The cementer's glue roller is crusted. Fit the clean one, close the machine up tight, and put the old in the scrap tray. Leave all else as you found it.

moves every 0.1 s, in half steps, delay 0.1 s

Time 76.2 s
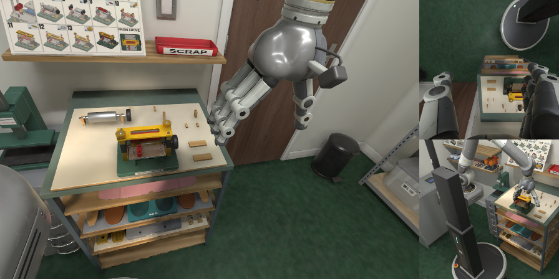C541 R535557328500600500403500476152t500408676i530590678m500590678r470590678e470431279

hold
B500500497
B500500488
B500500475
R502500499 B500500463
B500500453
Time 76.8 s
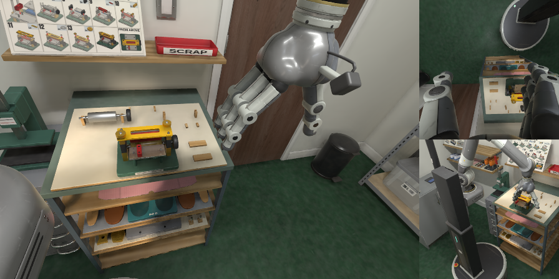C541 R539557323500600500402500481152t500408676i530590678m500590678r470590678e472431278

R502500499 B500500443
R500500497 B500500435
B500500430
B500500427
B500500424
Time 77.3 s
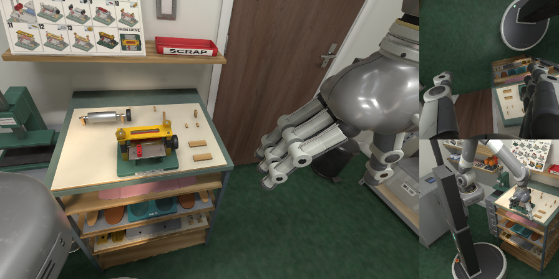C541 R557557295500600500400500508152t500408676i530590678m500590678r470590678e481431269

B500500424
B500500426
B500500431
B500500437
B500500445
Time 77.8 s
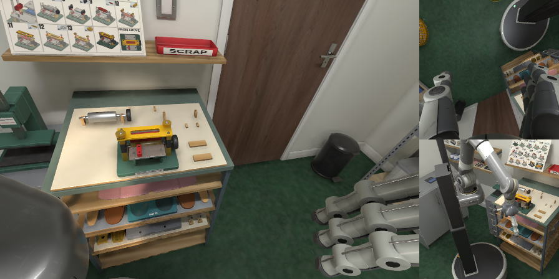C541 R567557262500600500406500535152t500408676i530590678m500590678r470590678e486431258

B500500454
B500500465
B500500477
R500500503 B500500489
B506500497
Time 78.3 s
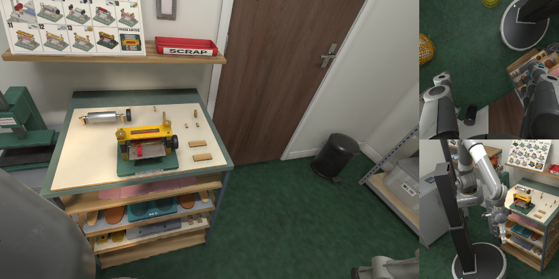C541 R569557248500600500411500545152t500408676i530590678m500590678r470590678e488431253

B520500500
B533500501
B536500501
B529500501
B515500500
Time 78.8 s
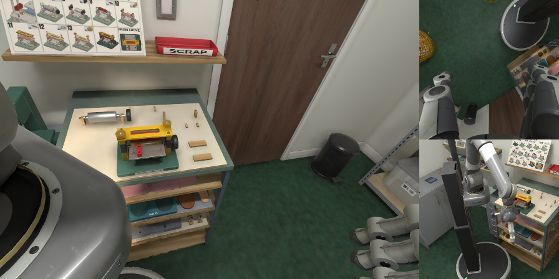C541 R575557261500600500411500545152t500408676i530590678m500590678r470590678e493431264

hold
hold
hold
R501500504
hold
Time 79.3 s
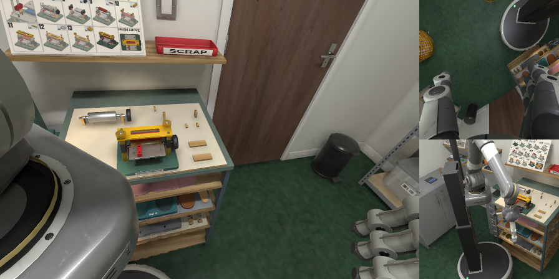C541 R576557262500600500411500545152t500408676i530590678m500590678r470590678e495431267

hold
hold
Ri500505498r500505498
Ri500516492r500516492
Ri500522488r500522488
Ri500522486r500522486
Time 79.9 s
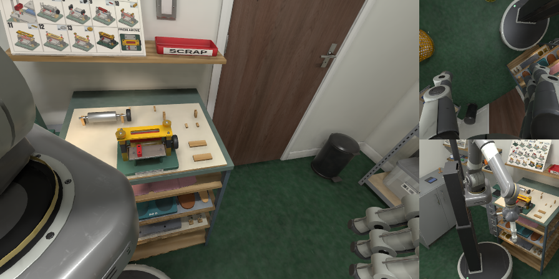C541 R576557262500600500411500545152t500408676i530600674m500590678r470600674e495431267

Ri500516489r500516489
Ri500512491r500512491
Ri500508494r500508494
Ri500505496r500505496
R498498501500502500500t500503500m500497500
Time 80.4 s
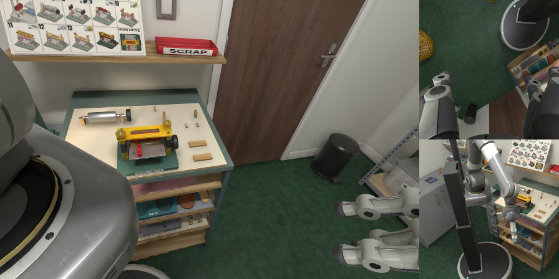C541 R576557262500600500411500545152t500407676i530623659m500590678r470623659e495431267

R490490513500514500500t500512500m500489500
R479480528500530500500m500489500
R464482548500550500500t500510499m500490499
R451494563500566500500t500508499m500490499
R451500569500572500500t500507500m500489500
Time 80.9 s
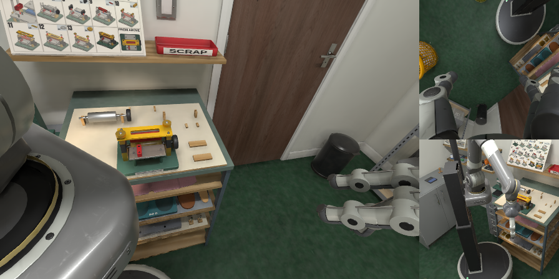C541 R571554268500600500424500565135t500419676i530625657m500577678r470625657e490429270

R449500567500572500500t500507500m500488500
R449500567501572502500t500507500m500488500
R449500567501572502500t500507500m500488500
R451500566501572502500t500508500m500488500
R451500566501572502500t500508500m500488500
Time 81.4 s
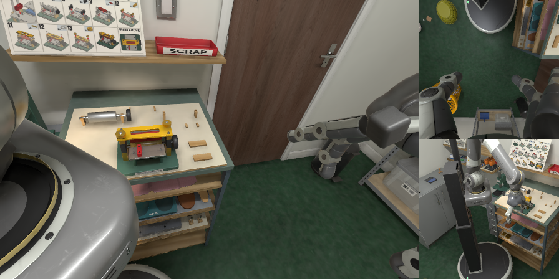C541 R556554288501600500490501600104t500431676i530625657m500557678r470625657e477425274

R451500566501570502500t500509500m500488500
R450500565501570502500t500509499m500488500
R452500565500568500500t500510499m500488500
R452500565500568500500t500510500m500488500
R452500565503570500500t500510500m500489500
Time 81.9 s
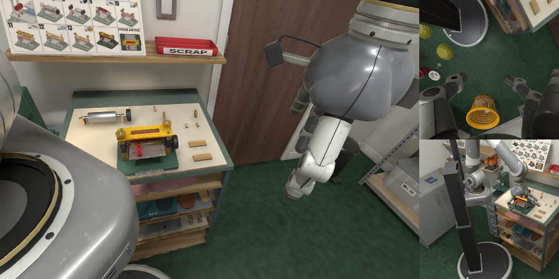C541 R542554306500600499555501584073t500443676i530625657m500539678r470625657e470424275

R451500563503570500500t500512500m500495500
R451498563501568502500t500512500m500496500
R452498565501568502500t500512500
R452500565501570502500t500512500
R451500563500570500500t500501500m500498500
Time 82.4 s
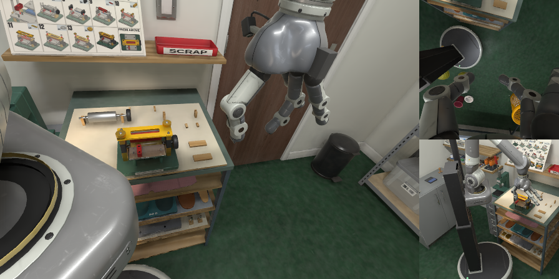C541 R530554322500600499593500538050t500458676i530625657m500531678r470625657e467424276

R451500563502570499500t500511497i500497503m500480494r500497503
R452500565503570500500t500505500i500500499m500499500r500500499
R452502565501568502500i500501499m500505501r500501499
R454502564501568502500t500501501i500502498r500502498
R454504564503568500500
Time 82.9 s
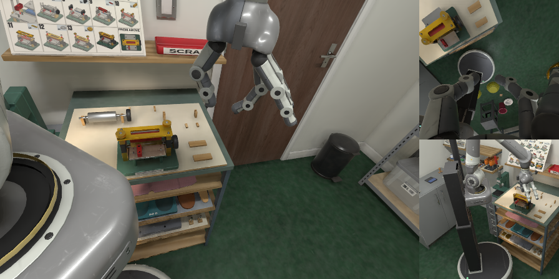C541 R516554340500600499596500472035t500467675i530624658m500525677r470624658e467425279

R454506561502566499500
R454508561500566500500
R454512564501568502500
R452516565503568500500
R451520563503568500500
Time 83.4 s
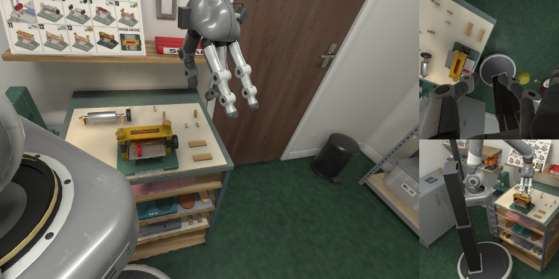C541 R503556357500600499559499419039t500468676i530625657m500530678r470625657e470426287

R451524561501570502500e520514546
R454532564500570500500
R454542564502568499500
R458544556503560500500
R472534536503540500500
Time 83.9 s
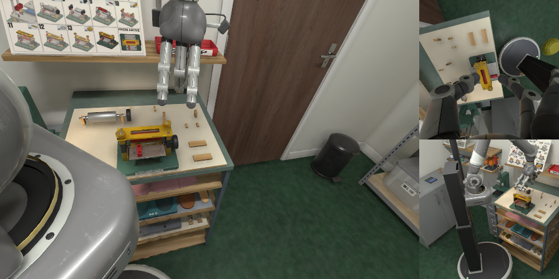C541 R490564375500600499497499400039t500468676i530625657m500530678r470625657e474431302

R486524517500522500500e490512529
R490522510500516500500e472508528
R489522515503514500500e460508530
R487522516503514500500e457510530
R490520513500514500500e459512531
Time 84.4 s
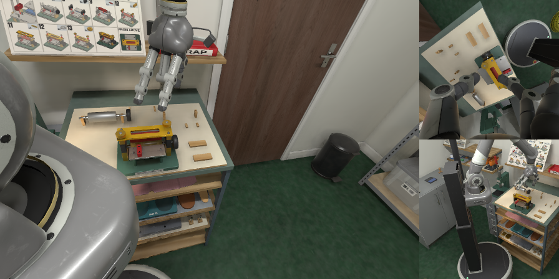C541 R484573382500600500470500405039t500468676i530625657m500530678r470625657e467435314

R491522515500516500500e459514531
R487550519502520499500e454528551
R482582522502524499500e446546573
R487584519500518500500e452550571
R495568509500508500500e465542552
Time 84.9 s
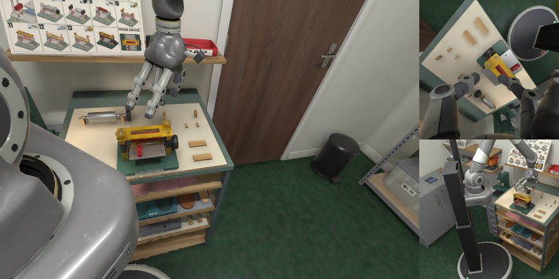C541 R480587387500600499452499412039t500468676i530625657m500530678r470625657e454444330

R500538500502502499500e482524528
R500512497e494506508
hold
R502500499
hold
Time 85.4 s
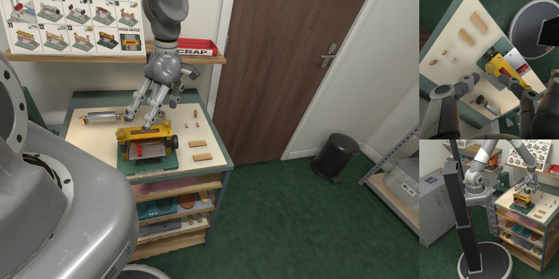C541 R480594388500600500451500413039t500468676i530625657m500530678r470625657e451448333

hold
R499514496e494508508
R500528490e486518517
R499540493e485526525
R499544498e487530529
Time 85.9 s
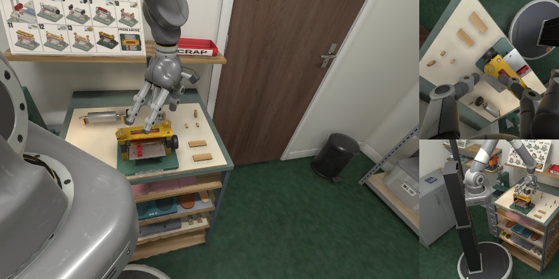C541 R480598386500600500451500413039t500468676i530625657m500530678r470625657e449451336

R502538499e489528525
R502528499e494520518
R500514500e498510510
Re500502503
hold
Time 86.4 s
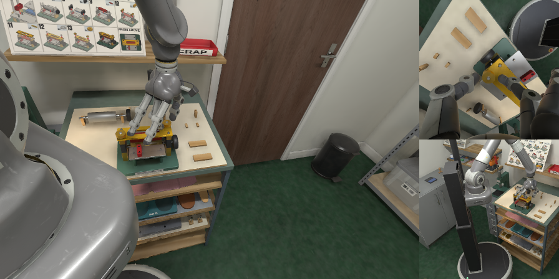C541 R480606386500600500451500413039t500468676i530625657m500530678r470625657e448455341

hold
Rt500505500m500496500
hold
Rm500495500
Rt500504500m500496500
Rt500504500m500496500
Rt500499500m500496500
Rt500501500m500499500
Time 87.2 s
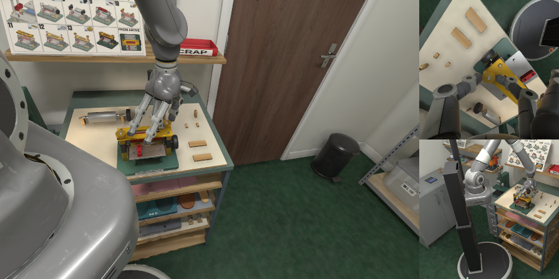C541 R480606386500600500451500413028t500472676i530625657m500523678r470625657e448455341

Rt500506498i500497503m500491497r500497503
Rt500512496i500493506m500484494r500493506
Rt500515495i500493506m500479492r500493506
R500500500500476500500i500492506r500492506
R500500500500432500500t500514495i500492506r500492506
R500500500500402500500i500492506m500480492r500492506
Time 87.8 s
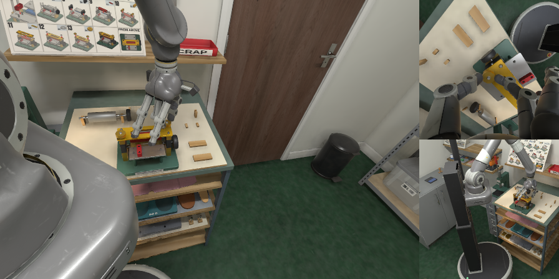C541 R480606386500600500464500407024t500475675i530616664m500522677r470616664e448455340

R500500500500394500500i500492505r500492505
R500500500498392501500i500492505r500492505
R500500500498392501500i500492505r500492505
R499500498501394502500i500492505r500492505
R499500498501394502500
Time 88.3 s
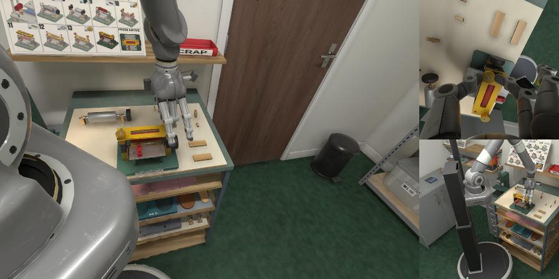C541 R480606386500600500569500428023t500475675i530603673m500522677r470603673e463452338

R499500498500394500500e549498491
R499500498500394500500
R499500498498392501500
R499500498498392501500
R499502498500394500500
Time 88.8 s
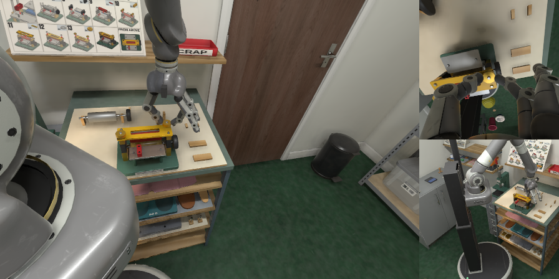C541 R480606387500600500597500524023t500475675i530599675m500522677r470599675e475452336

R497502497500394500500
R499500498498394501500
R499502498498394501500
R500502497500394500500
R500502497500394500500
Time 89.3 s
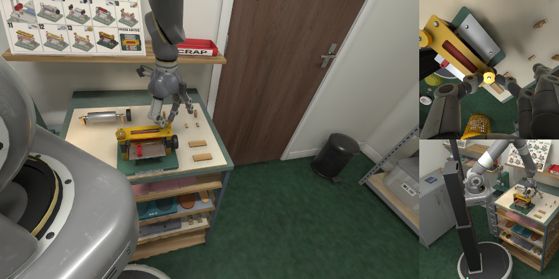C541 R480606387500600500529500596023t500476675i530599675m500522678r470599675e485453334

R500502497498392501500e549512491
R500502497498392501500
R500502497500394500500
R500502497500394500500
R500502497500394500500
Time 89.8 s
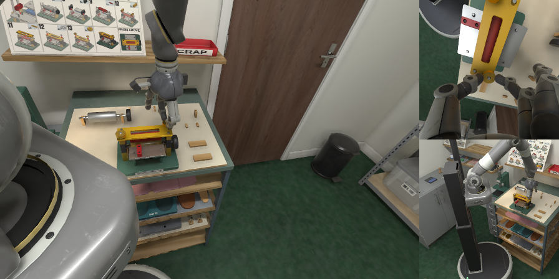C541 R480606386500600500440500580023t500476675i530599675m500522677r470599675e494455332

R502502499500394500500
R499502498500394500500
R499502498500396500500
R500502500500398500500
R499502498498398501500e535522492
